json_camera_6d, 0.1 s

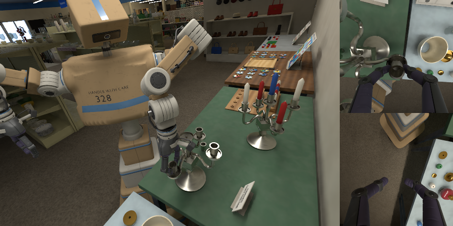R -509 145 600, 13 84 52, 88 14 -44, 36, tips 0 -27 146, 0 26 146. L 10 186 567, 12 84 53, -46 52 -72, 22, tips 0 20 146, 0 -18 146. Base. Camera 637, -12 -84 -53
{"right": {"position": [-0.509, 0.145, 0.600], "rotation": [0.449, -0.519, 0.727, 0.884, 0.142, -0.445], "gripper": 0.036, "thumb": [0.000, -0.027, 0.146], "index": [0.000, 0.026, 0.146]}, "left": {"position": [0.010, 0.186, 0.567], "rotation": [0.882, 0.154, -0.445, -0.456, 0.518, -0.724], "gripper": 0.022, "thumb": [0.000, 0.020, 0.146], "index": [0.000, -0.018, 0.146]}, "base": [0.000, 0.000, 0.000]}

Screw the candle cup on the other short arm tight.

{"right": {"position": [-0.508, 0.145, 0.600], "rotation": [0.449, -0.519, 0.727, 0.885, 0.143, -0.444], "gripper": 0.036, "thumb": [0.000, -0.027, 0.146], "index": [0.000, 0.027, 0.146]}, "left": {"position": [0.011, 0.186, 0.566], "rotation": [0.825, 0.212, -0.524, -0.552, 0.499, -0.668], "gripper": 0.008, "thumb": [0.000, -0.005, 0.134], "index": [0.000, 0.017, 0.127]}, "base": [0.000, 0.000, 0.000]}
